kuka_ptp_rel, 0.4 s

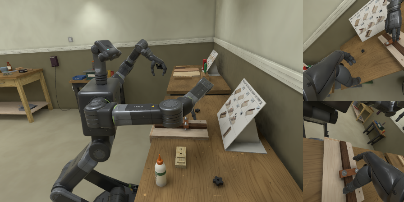R joints 96 15 -84 66 125 -90 -79, 480 5 972, 0 0 -100, -67 74 0, 96, tips 15 -12 123, 24 102 126, 6 106 125, -10 40 66, -21 40 59. L joints 133 77 -80 124 99 -98 44, 349 312 1161, 0 0 -100, -100 7 0, 49, tips 15 -15 125, 23 -79 125, 6 -79 125, -10 -40 66, -21 -39 60. Torso joints 248. Base. Camera 273 -976 1466, 1 93 -37, 100 -4 -7

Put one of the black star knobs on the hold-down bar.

R: PTP_REL {A1 -0.55, A2 5.63, A3 0.52, A4 3.52, A5 -0.30, A6 -0.01, A7 0.72}
R: GRIP(77.6)
R: SET_thumb({thumb_x -0.3, thumb_y 12.9, thumb_z 1.6})
R: SET_index({index_x 0.0, index_y -12.7, index_z 0.7})
R: SET_middle({middle_x 0.0, middle_y -15.6, middle_z 0.0})
L: PTP_REL {A1 -0.09, A2 -0.02, A3 -0.07, A4 0.14, A5 -0.08, A6 0.10, A7 0.12}
L: GRIP(49.1)
SET_torso({t1 0.9})
